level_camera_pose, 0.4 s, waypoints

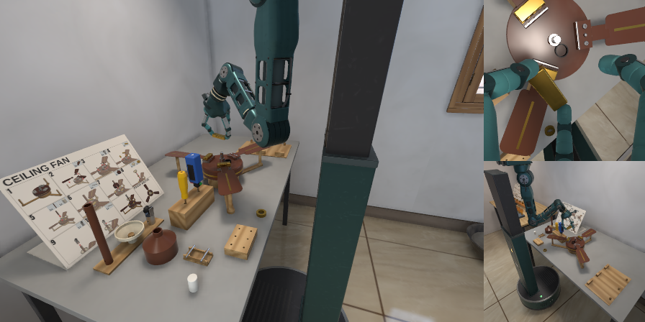R -92 261 887, 6 93 37, 99 -9 5, 70, tips 0 -40 153, 43 25 152, -36 21 154. Base. Camera 1249, -1 41 91, 100 3 0
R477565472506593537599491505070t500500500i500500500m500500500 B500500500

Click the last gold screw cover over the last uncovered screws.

R488573493521592532597486478056t500505499m508495498
